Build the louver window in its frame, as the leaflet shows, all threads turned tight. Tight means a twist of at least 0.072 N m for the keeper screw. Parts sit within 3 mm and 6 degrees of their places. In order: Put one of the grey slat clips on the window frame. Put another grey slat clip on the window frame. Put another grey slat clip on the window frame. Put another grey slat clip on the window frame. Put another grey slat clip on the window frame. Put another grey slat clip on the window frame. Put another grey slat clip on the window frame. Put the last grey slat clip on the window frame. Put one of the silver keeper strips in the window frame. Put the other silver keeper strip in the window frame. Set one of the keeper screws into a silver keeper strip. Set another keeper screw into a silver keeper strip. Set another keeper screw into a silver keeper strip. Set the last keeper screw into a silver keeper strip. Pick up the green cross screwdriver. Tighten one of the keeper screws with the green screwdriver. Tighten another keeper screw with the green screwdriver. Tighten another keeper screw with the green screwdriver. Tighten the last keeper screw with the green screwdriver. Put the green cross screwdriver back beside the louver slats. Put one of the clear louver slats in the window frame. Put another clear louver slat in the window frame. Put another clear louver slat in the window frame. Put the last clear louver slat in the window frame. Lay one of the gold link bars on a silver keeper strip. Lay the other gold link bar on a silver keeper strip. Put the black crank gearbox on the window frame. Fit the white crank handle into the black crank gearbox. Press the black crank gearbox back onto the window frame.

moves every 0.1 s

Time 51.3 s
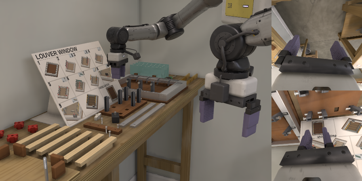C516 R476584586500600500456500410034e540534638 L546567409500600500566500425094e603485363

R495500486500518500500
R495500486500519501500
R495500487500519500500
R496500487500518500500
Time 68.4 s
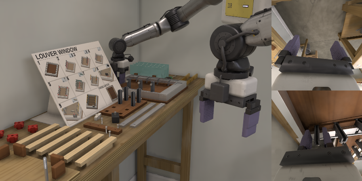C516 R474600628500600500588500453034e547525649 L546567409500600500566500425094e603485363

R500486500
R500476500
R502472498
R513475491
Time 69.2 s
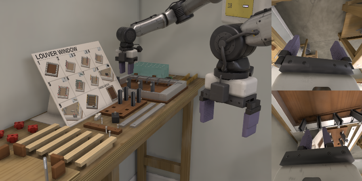C516 R485586620500600501588500453034e555516656 L546567409500600500566500425094e603485363

R508500457
R497500455
R492502458
R492504462
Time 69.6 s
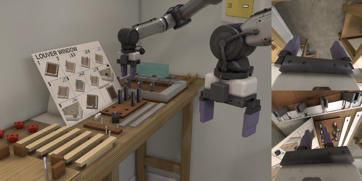C516 R487587600500600500589500454034e549523651 L546567409500600500566500425094e603485363

R492506466
R494513477
R497522488
R500525496
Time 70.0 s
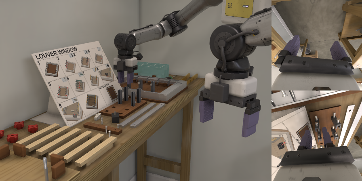C516 R485592590500600500589500453034e545531644 L546567409500600500566500425094e603485363

R500522499
R499518501
R500515501
R501512500
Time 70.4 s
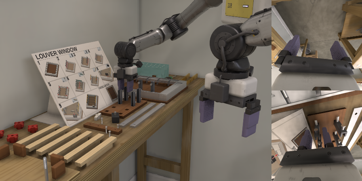C516 R485600590500600500589500453034e545534641 L546567409500600500566500425094e603485363

R501508500
R500504500
hold
hold
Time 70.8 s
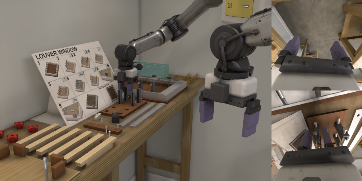C516 R485603590500600500589500454034e545535641 L546567409500600500566500425094e603485363

R500499500500500500494
hold
hold
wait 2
R500500500500500500494
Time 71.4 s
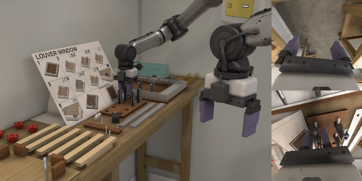C516 R485603590500600500589500454028e545535641 L546567409500600500566500425094e603485363

hold
R500500500500500500494
hold
R500500500500500500494
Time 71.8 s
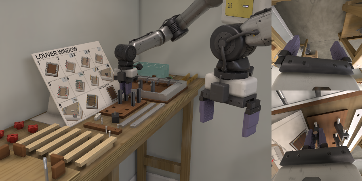C516 R485603590500600500589500454016e545535641 L546567409500600500566500425094e603485363

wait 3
R500500500500500500495
hold
hold
R500493500
R500484500
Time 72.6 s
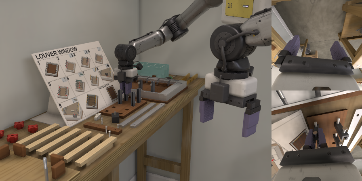C516 R485602589500600500589500454014e545535641 L546567409500600500566500425094e603485363

R499472500
R500464500
R501456501
R501453505
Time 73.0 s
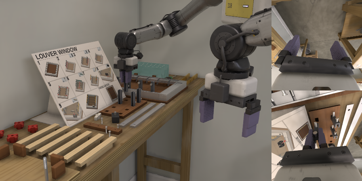C516 R485587590500600500589500454014e544529645 L546567409500600500566500425094e603485363

R503464521
R504478539
R507490550
R508496553
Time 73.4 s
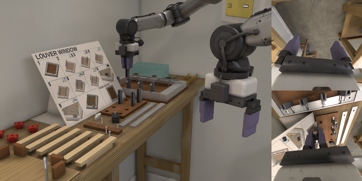C516 R486576601500600500589500454014e550518654 L546567409500600500566500425094e603485363

R508498553
R507498554
R507498554
R507498553
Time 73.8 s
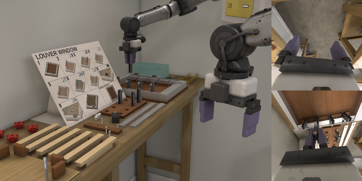C516 R490575627500600500589500454014e560505661 L546567409500600500566500425094e603485363

R508498552
R508498553
R508499554
R508499553
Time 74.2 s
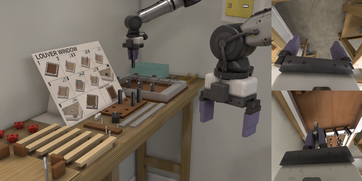C516 R493574649500600500589500454014e566494665 L546567409500600500566500425094e603485363

R508499550
R508501546
R506511536
R503521524
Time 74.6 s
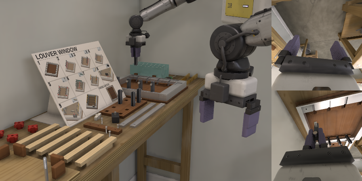C516 R496576669500600500589500454014e568491666 L546567409500600500566500425094e603485363

R501528510
R501528503
R501525500
R501520499
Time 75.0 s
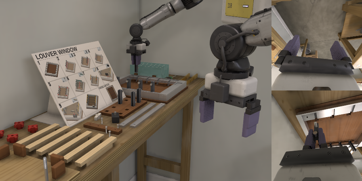C516 R497587672500600500589500454014e566498664 L546567409500600500566500425094e603485363

R500514499
R499509500
R499504500
hold
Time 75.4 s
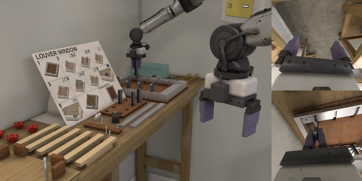C516 R496591671500600500589500453014e565502663 L546567409500600500566500425094e603485363

R500500500
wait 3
R501500500
R501502501
R501505501
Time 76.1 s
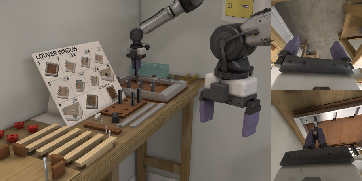C516 R497592672500600500589500454014e565502664 L546567409500600500566500425094e603485363

R500506500
R500506500
R499505501
R499504500
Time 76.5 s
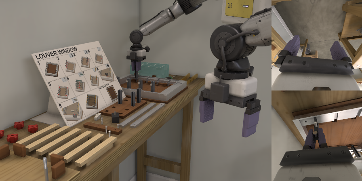C516 R497595672500600500589500454014e565504663 L546567409500600500566500425094e603485363

R500504499
R500505499
R501506500
R500506500
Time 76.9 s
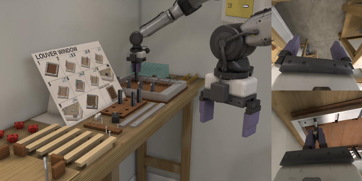C516 R497597672500600500589500454014e564505662 L546567409500600500566500425094e603485363

R500505501
R500505500e497501499
R500505500
R500505500
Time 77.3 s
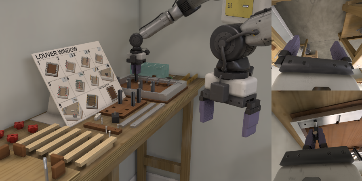C516 R496599672500600500589500454014e563506662 L546567409500600500566500425094e603485363

R501506500
R501505500
R500503500
R500500500
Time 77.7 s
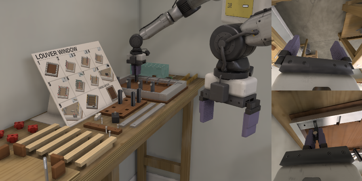C516 R497600672500600500589499454014e563507662 L546567409500600500566500425094e603485363

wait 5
R500500500500500500520
hold
hold
hold
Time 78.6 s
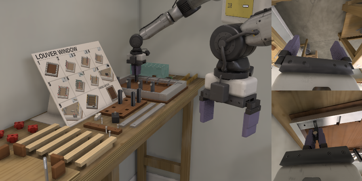C516 R497600672500600500589500454016e563507662 L546567409500600500566500425094e603485363

hold
hold
hold
hold
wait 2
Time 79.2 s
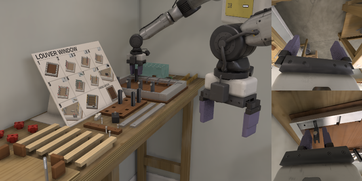C516 R497600672500600500589500454034e563507662 L546567409500600500566500425094e603485363

R500493500
R500484500
R500473500
R499467498
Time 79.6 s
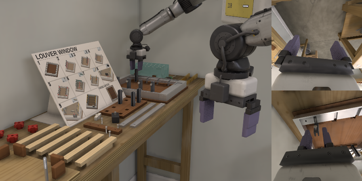C516 R497592671500600500589500453034e565503663 L546567409500600500566500425094e603485363

R497470483
R494477467
R492488454
R490497450
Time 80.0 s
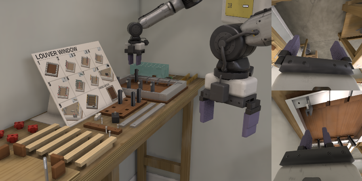C516 R494584660500600500589500454034e566497664 L546567409500600500566500425094e603485363

R490501448
R490501448
R489501449
R489501450
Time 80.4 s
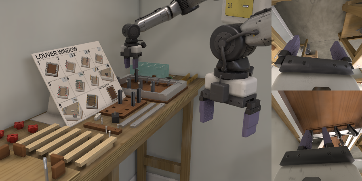C516 R490584638500600500589500454034e561505662 L546567409500600500566500425094e603485363

R490501449
R490501449
R490501449
R490501449
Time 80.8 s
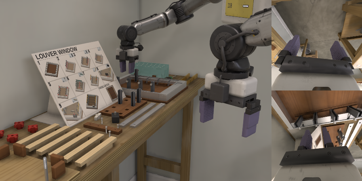C516 R485584613500600500589500453034e554516656 L546567409500600500566500425094e603485363

R491501448
R490501449
R489500451e475520475
R489501454
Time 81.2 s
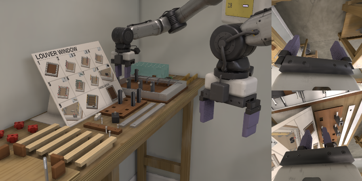C516 R481584592500600500589500453034e544526646 L546567409500600500566500425094e603485363

R491503458
R494508462
R496518475
R498527489
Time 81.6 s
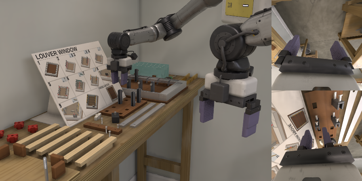C516 R478590578500600500589500454034e537534636 L546567409500600500566500425094e603485363

R500528498
R500524499
R499520499
R500517499
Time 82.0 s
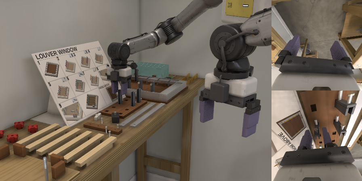C516 R478600578500600500589500454034e537538632 L546567409500600500566500425094e603485363

R500512499
R501508500
R500504500
hold
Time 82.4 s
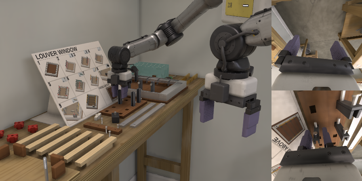C516 R479603577500600500589500454034e538540631 L546567409500600500566500425094e603485363

hold
R500500500500500500494
hold
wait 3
R500500500500500500494
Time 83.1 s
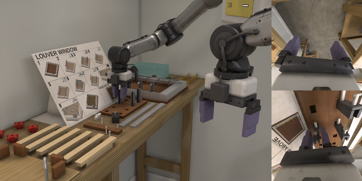C516 R478603577500600500589500454028e538540631 L546567409500600500566500425094e603485363

hold
R500500500500500500494
hold
R500500500500500500494
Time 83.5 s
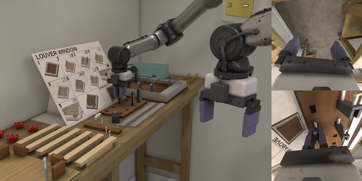C516 R478603577500600500589500454016e538540631 L546567409500600500566500425094e603485363

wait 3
R500500500500500500495
hold
hold
R500493500
R499484500
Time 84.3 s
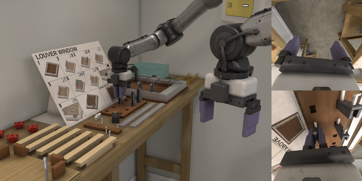C516 R479602577500600500589500454014e538539631 L546567409500600500566500425094e603485363

R499472501
R500463501
R500455501
R501453505
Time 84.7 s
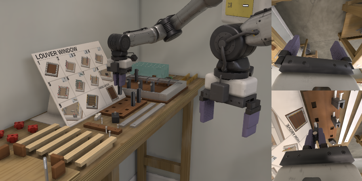C516 R478587578500600500589500454014e536534635 L546567409500600500566500425094e603485363

R507462519
R514476535
R518489546
R518496548
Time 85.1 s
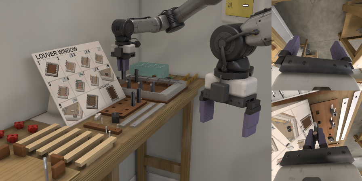C516 R483576591500600500589500454014e543524646 L546567409500600500566500425094e603485363

R519498549
R520498551
R519499551
R518500549
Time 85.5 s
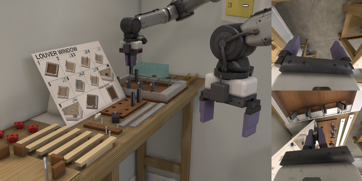C516 R490575609500600500589500454014e556511658 L546567409500600500566500425094e603485363

R518500549
R518499550
R518497550
R518497550
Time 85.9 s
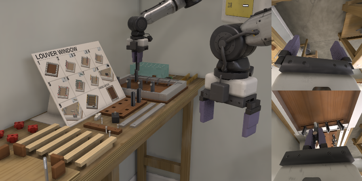C516 R499574633500600500589500454014e566494665 L546567409500600500566500425094e603485363

R518498550
R518499549
R518499547
R517502543
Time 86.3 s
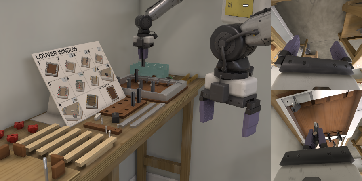C516 R507574654500600500589500454014e572480667 L546567409500600500566500425094e603485363

R513512533
R508523521
R504528509
R501527503
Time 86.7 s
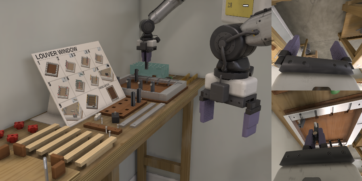C516 R510582664500600499589500454014e571481667 L546567409500600500566500425094e603485363

R501524500
R501520499
R500514499
R499509500
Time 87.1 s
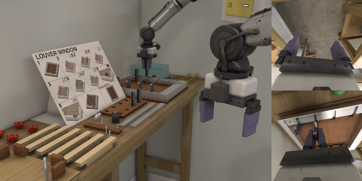C516 R511591664500600500589500454014e570488666 L546567409500600500566500425094e603485363

R499504500
hold
R500500500
hold
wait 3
